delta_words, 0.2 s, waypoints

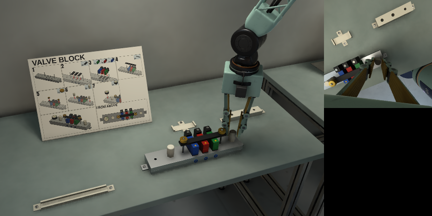R 260 737 913, 0 100 0, 98 0 -21, 29. Camera 823, 1 58 81, 100 -1 0

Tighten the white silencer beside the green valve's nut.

R right 0 tipaway 0
